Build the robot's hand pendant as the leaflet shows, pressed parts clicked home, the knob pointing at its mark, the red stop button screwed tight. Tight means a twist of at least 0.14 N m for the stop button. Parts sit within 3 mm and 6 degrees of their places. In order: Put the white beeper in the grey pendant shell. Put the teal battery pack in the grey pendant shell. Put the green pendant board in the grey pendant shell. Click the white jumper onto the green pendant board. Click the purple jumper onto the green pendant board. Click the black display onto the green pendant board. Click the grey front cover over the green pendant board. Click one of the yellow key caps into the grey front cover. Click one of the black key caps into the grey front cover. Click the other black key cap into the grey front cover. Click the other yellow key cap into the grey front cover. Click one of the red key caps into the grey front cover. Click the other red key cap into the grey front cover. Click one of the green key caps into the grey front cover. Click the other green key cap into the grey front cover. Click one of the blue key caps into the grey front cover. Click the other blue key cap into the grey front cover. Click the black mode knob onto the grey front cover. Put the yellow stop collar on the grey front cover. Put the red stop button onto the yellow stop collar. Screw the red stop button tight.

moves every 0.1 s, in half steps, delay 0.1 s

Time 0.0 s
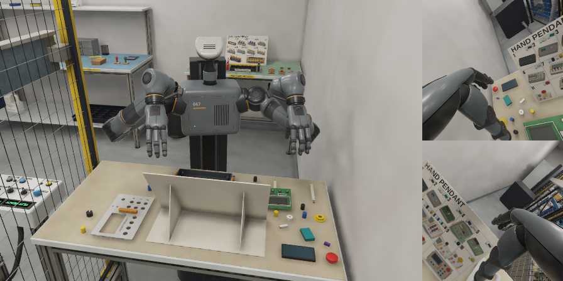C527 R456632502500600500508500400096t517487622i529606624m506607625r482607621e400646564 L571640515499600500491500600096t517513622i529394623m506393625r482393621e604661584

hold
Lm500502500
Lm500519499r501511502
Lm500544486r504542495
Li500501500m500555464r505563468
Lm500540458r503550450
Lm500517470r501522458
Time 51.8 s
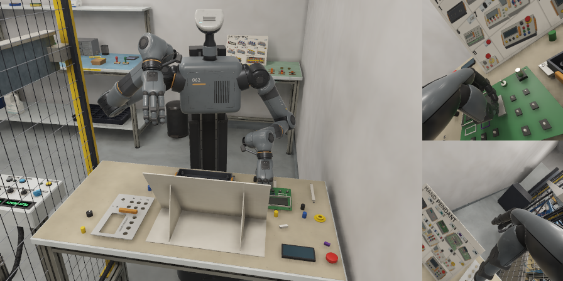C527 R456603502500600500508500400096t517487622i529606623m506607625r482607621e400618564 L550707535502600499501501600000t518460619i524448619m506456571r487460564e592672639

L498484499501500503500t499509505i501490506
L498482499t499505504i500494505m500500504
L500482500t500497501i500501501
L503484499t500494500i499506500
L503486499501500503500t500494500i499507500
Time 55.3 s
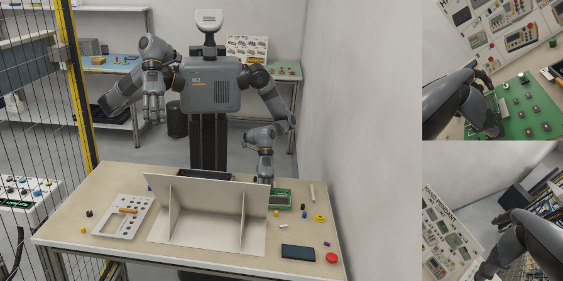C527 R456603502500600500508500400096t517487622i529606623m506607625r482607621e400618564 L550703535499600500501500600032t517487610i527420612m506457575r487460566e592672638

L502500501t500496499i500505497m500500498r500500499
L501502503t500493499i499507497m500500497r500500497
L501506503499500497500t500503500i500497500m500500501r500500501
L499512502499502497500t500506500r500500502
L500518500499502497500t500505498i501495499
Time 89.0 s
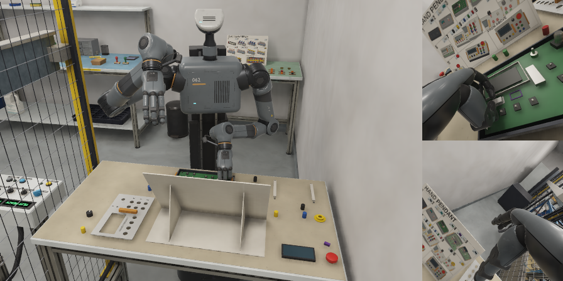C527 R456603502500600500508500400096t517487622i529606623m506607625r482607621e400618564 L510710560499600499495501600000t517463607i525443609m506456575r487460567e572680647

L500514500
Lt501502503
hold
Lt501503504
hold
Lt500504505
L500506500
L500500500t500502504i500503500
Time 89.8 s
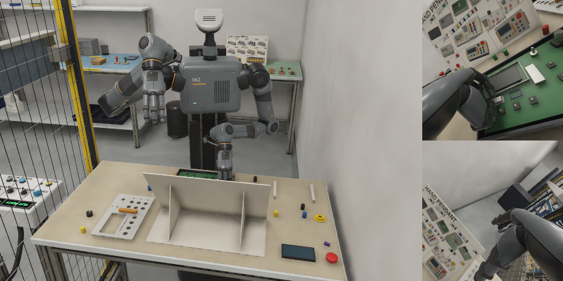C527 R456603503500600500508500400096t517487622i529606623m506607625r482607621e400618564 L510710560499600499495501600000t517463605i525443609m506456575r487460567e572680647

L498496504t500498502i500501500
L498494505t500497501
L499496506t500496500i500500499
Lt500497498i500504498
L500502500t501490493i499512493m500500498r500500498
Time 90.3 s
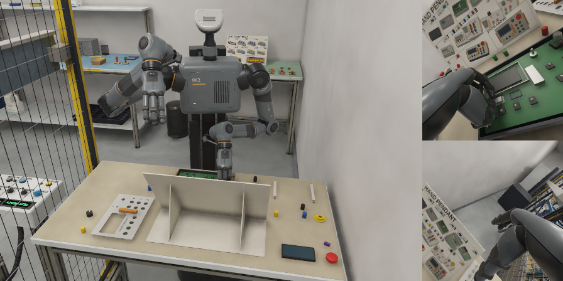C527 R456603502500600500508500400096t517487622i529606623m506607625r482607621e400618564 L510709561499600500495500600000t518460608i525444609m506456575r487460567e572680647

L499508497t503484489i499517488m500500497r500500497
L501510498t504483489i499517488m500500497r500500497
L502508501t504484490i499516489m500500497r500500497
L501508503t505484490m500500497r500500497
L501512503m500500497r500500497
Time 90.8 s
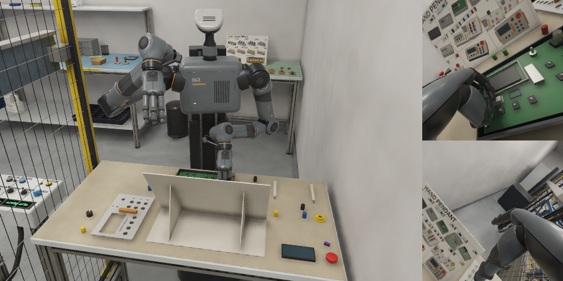C527 R456603502500600500508500400096t517487622i529606623m506607625r482607621e400618564 L510710561499600499495501600000t516456605i524450607m506456571r487460563e572680648

L501514503m500500497r500500497
Lm500500497
L501516503m500500497r500499497
Lm500500497
hold
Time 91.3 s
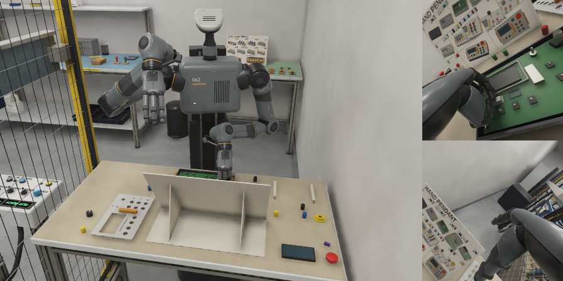C527 R456603503500600500508500400096t517487622i529606623m506607625r482607621e400618564 L510710561499600499495501600000t515456605i524450606m506456566r487459559e572680648

Lm500499498r500499499
hold
Lr500499499
L501520503
L501522503
Lt506484491
L502522501
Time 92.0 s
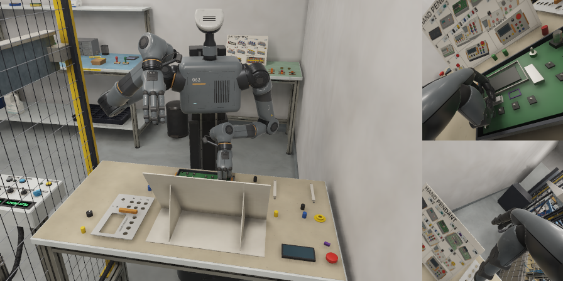C527 R456603503500600500508500400096t517487622i529606623m506607625r482607621e400618564 L510710561498600498495502600000t515455604i524451605m506455563r486457556e572680648

Lt506486493i499514492
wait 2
L502518505t506488494i499512493m500500501r500500501
L502512505t504496499i499504498m500501505r500501505
L501502503t502507503i500494503m500501510r500502508
L501492503t502509504i501493504m500500508r500500507
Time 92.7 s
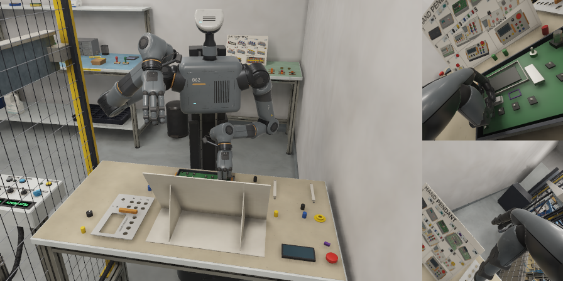C527 R456603502500600500508500400096t517487622i529606623m506607625r482607621e400618564 L510710560498600498495501600000t514455603i524451605m506455565r487458558e572680648

L500482500t502510503i501490503m500500506r500501505
L500474500t501505502i500496502r500501503
L500472500t501506501i501495500r500501502e500502489
L500476500t501502500i500498500m500500501
L500484500t500503500i500496500
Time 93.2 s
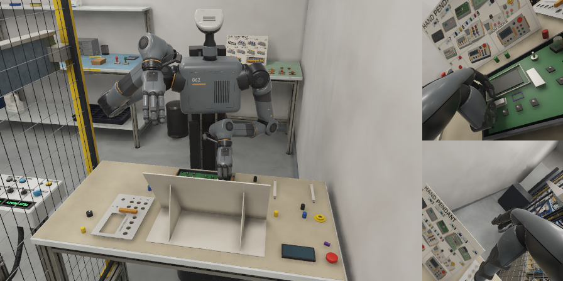C527 R456603502500600500508500400096t517487622i529606623m506607625r482607621e400618564 L510705561499600499495501600001t517466608i525442609m506456574r487460566e571680647

L500490500t500502500i500498500
hold
hold
hold
L510496493t500501500i500499500
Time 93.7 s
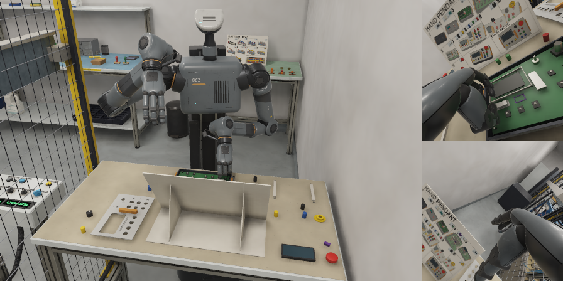C527 R456603502500600500508500400096t517487622i529606623m506607625r482607621e400618564 L510703561499600499495501600005t517469608i525438609m506456575r487460567e571681646

L521492483500502500500t500502500i500498500
L540488469500504500500
L556484457500504500500t500502500i500498500
L565480447500504500500t500502500i500498500
L566480444500504500500t500503500i500498500
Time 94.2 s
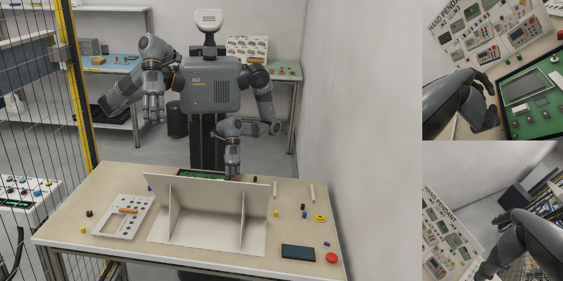C527 R456603502500600500508500400096t517487622i529606623m506607625r482607621e400618564 L520700553499600500497500600009t517471607i526436609m506456575r487460567e575680643

L565482441500504500500
L566486439500506500500i500499500
L568492440498508499500
L565496441498508499500
L561500440498508499500
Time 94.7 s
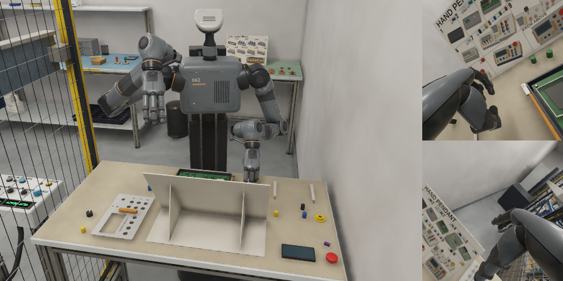C527 R456603502500600500508500400096t517487622i529606623m506607625r482607621e400618564 L538696537499600500503500600012t517474607i526434609m506456575r487460567e582678636

L559502436500508500500
L559502436500508500500e530482461
L559502434498510499500
L559502434498510499500
L559502434500508500500
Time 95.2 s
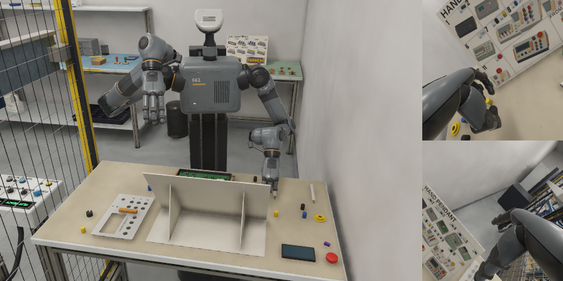C527 R456603502500600500508500400096t517487622i529606623m506607625r482607621e400618564 L554697520499600500512500599012t517474607i526434609m506456575r487460567e589673626

L558502433500508500500
L557504431498508499500
L557504429498508499500
L559504430498510499500
L558504432497510501500
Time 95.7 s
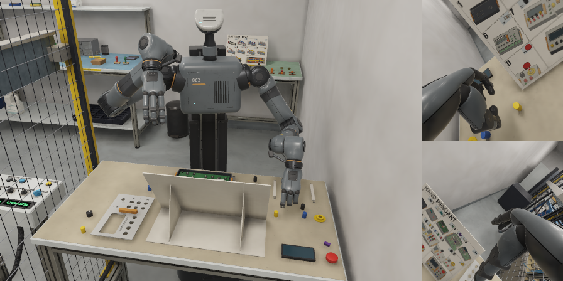C527 R456603502500600500508500400096t517487622i529606623m506607625r482607621e400618564 L570698501500600500520500598012t517474607i526434609m506456575r487460567e594667612

L558504433499508502500
L560504432500508500500
L558502433498508499500
L556500433498508499500
L555500435498510499500
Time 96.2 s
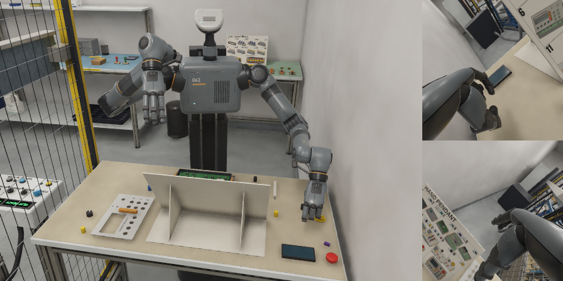C527 R456603502500600500508500400096t517487622i529606623m506607625r482607621e400618564 L585699483499600500529500596012t517474607i526434609m506456575r487460567e595658596

L556504437498510499500
L555514445499508497500
L540528459499506497500
L522540475
L503502499
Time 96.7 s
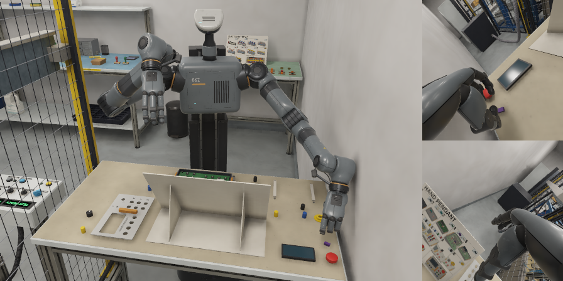C527 R456603502500600500508500400096t517487622i529606623m506607625r482607621e400618564 L596700470499600500535500594012t517474607i526434609m506456575r487460567e589645579

hold
L498500499500500500500
hold
L500500500
hold
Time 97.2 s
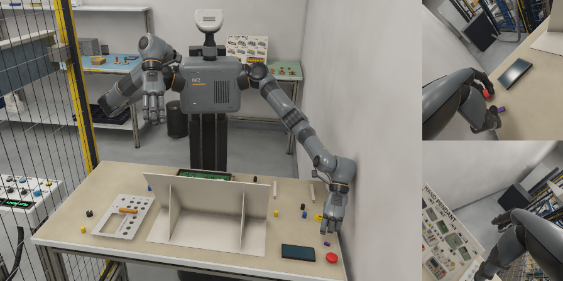C527 R456603502500600500508500400096t517487622i529606623m506607625r482607621e400618564 L597700470499600500535501593012t517474607i526434609m506456575r487460567e589646579

L501504498498500499500
L501508498497500497500
L503514497495500491500
L505518493492500488500
L505522493490502487500
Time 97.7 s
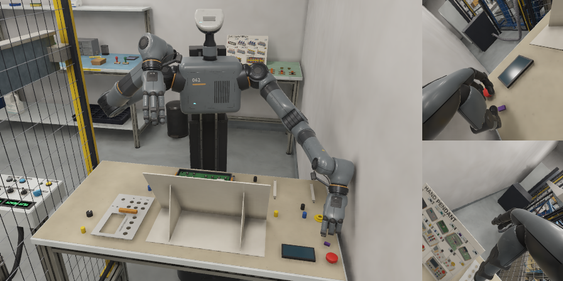C527 R456603502500600500508500400096t517487622i529606623m506607625r482607621e400618564 L598703469504600497535501593012t517474607i526434609m506456575r487460567e589646579

L504524495489502486500
L504524495489500484500
L505522493491500485500
L504518495490500487500
L505518498491500490500
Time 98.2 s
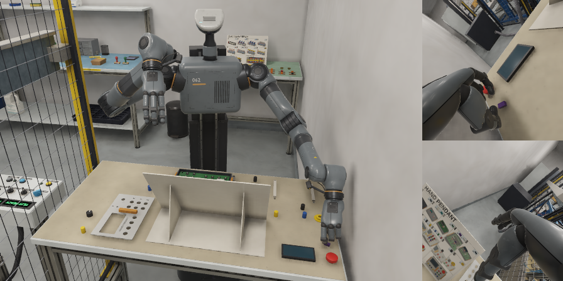C527 R456603502500600500508500400096t517487622i529606623m506607625r482607621e400618564 L600709467517598488537505593012t517474607i526434609m506456575r487460567e588650582

L503512499494502493500
L503506499498502495500
L502502501499500497500
hold
hold
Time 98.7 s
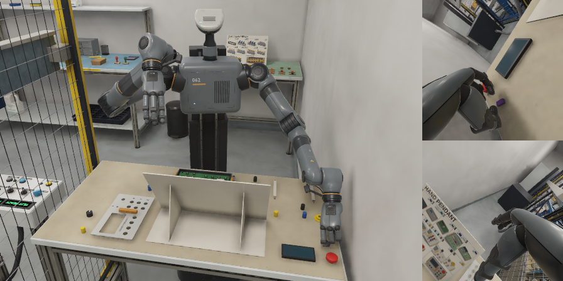C527 R456603502500600500508500400096t517487622i529606623m506607625r482607621e400618564 L600711466521596484538507592012t517474607i526434609m506456575r487460567e587652583

hold
L500502500
L500504500
L500506500t500499500
L500508500t501500500
L500512500t501498499i500503499m500500499r500500499
L500512500t500499500i500501500m500501500r500500501
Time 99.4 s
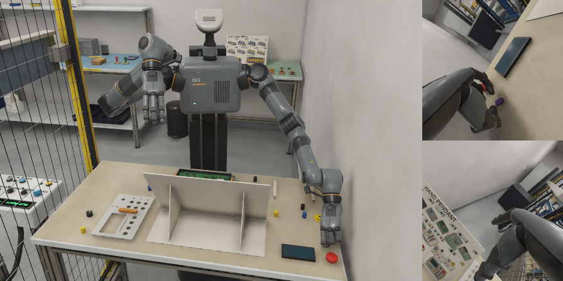C527 R456603502500600500508500400096t517487622i529606623m506607625r482607621e400618564 L601712466521596484538507592012t517473607i526434609m506456575r487460567e587652583

L500510500t500498500i500502500m500500499r500500499
L498508499t499500501i500500501m500500501r500500501
L498506499
hold
hold
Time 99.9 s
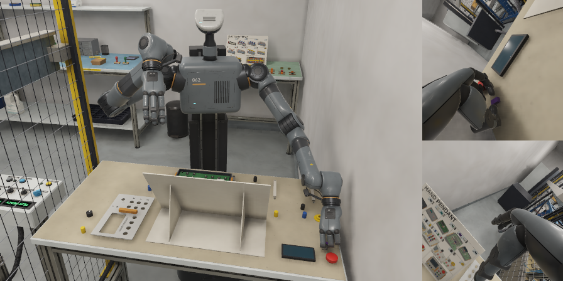C527 R456603502500600500508500400096t517487622i529606623m506607625r482607621e400618564 L600715466521596484538507592010t517472608i526436609m506456575r487460567e586652582

Lt500498500i499503500
Lt500495500i499506500
hold
Li499506499
Li499506499
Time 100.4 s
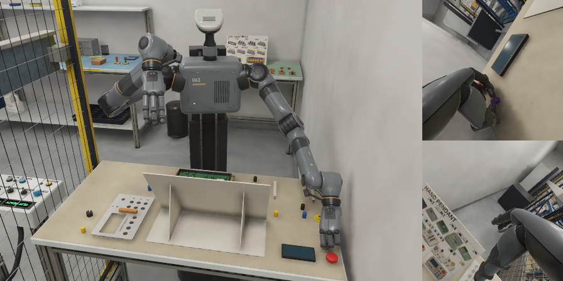C527 R456603502500600500508500400096t517487622i529606623m506607625r482607621e400618564 L600715466521596484538507592003t517468608i525441609m506456575r487460567e586652582

Lt500498500i499505500
Lt500497499i499505500
Lt501500499i500501499m500500499r500500499
Lt501497498i500502498m500500497r500500498
Lt501496498i500503497r500500497
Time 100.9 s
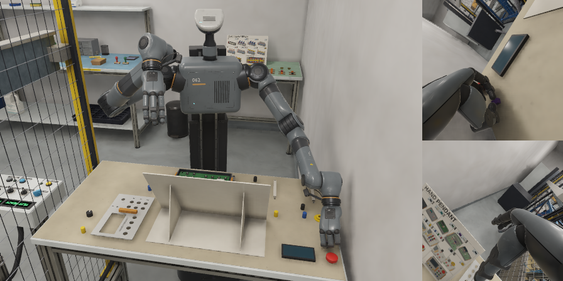C527 R456603502500600500508500400096t517487622i529606623m506607625r482607621e400618564 L600715466521596484538507592000t517467608i525446609m506456575r487460567e586652582

Lt501497498m500500497r500500497
Lt501495499i500505498m500500497r500500497
Lm500500497r500500497
Lm500500497r500500497
Lm500500497r500500497
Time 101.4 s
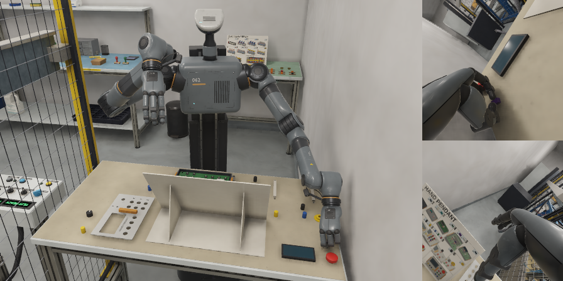C527 R456603502500600500508500400096t517487622i529606623m506607625r482607621e400618564 L600715466521596484538507592000t517467608i525446609m506456570r487460562e586652582

hold
Lm500500497r500499497
hold
Lt500495498m500500497
Lm500499498r500499499
hold
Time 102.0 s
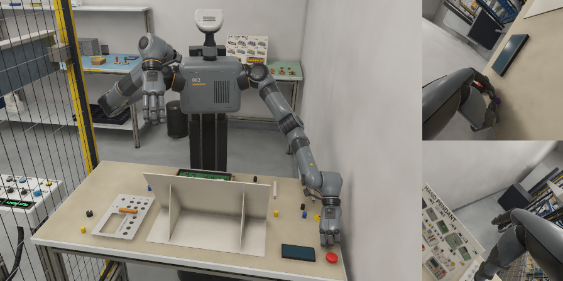C527 R456603502500600500508500400096t517487622i529606623m506607625r482607621e400618564 L600715466521596484538507592000t517467608i525446609m506456565r487459558e586652582

hold
L499494502
L501488503
L502484501
L500482500
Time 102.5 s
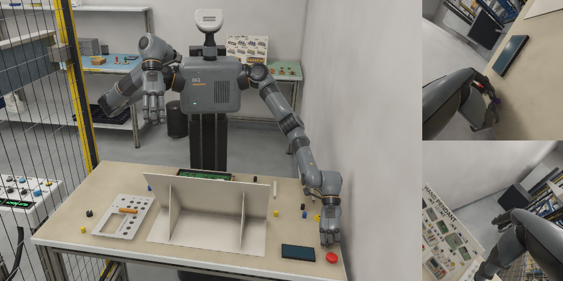C527 R456603502500600500508500400096t517487622i529606623m506607625r482607621e400618564 L601714466522596484538507592000t516467608i524447609m506455564r487458557e587653583

L497476503
L494470508
L489464521
L478462534500498500500
L469468550500496500500
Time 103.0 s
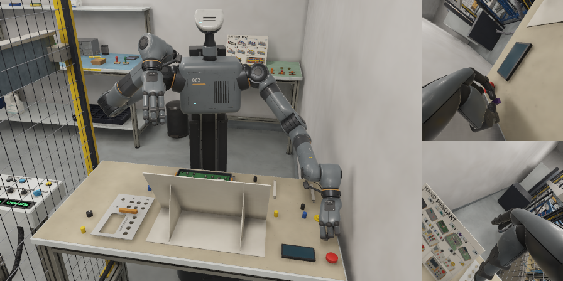C527 R456603502500600500508500400096t517487622i529606623m506607625r482607621e400618564 L599707469522596484538507592000t516467608i524447609m506455564r487458557e590654587

L463474560500494500500
L456482566500492500500
L451488568502492501500
L449490572502492501500
L448490573500494500500
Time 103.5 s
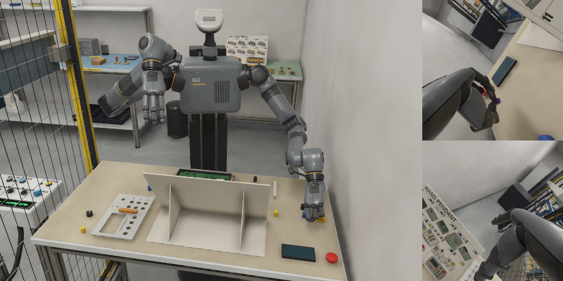C527 R456603502500600500508500400096t517487622i529606623m506607625r482607621e400618564 L589700485523596485532507594000t516467608i524447609m506455564r487458557e595662603

L448492573500494500500
L448494573502492501500
L450496574502492501500
L449496572502494501500
L449494572502494501500
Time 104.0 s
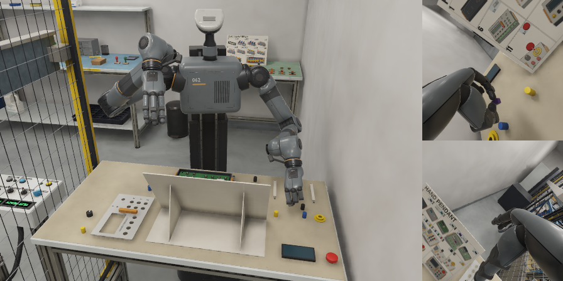C527 R456603502500600500508500400096t517487622i529606623m506607625r482607621e400618564 L575698505524596486525507596000t516467608i524447609m506455564r487458557e594669619

L446492573503492499500
L440494568503492499500
L434496561502492501500
L429498552500492500500
L425502546500492500500
